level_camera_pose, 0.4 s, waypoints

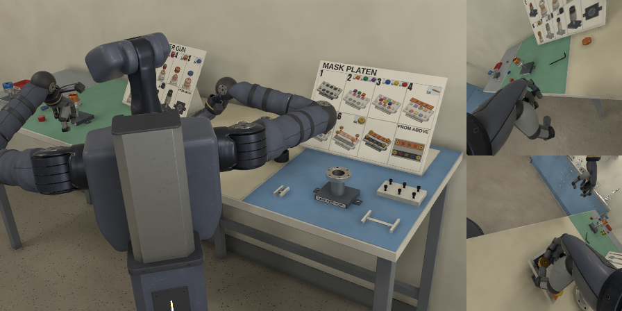R -154 730 1503, 0 100 0, -100 0 7, 11, tips 17 27 106, 18 64 108, 6 43 74, -10 40 66, -22 39 60. L -582 665 1563, 0 100 0, 0 0 -100, 26, tips 16 -18 107, 16 -76 108, 6 -43 74, -10 -40 66, -21 -39 59. Base. Camera 785, -2 45 89, 100 5 0
R461682626500600500400500507011t500500500i500500500m500500500r500500500l500500500 L355666641500600500500500400026t500500500i500500500m500500500r500500500l500500500 B500500500

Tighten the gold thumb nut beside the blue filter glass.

R462682626500600501407500536000t502517492i503483490m500500497r500500498l501500498 L355666641500600500500500400027t499500500
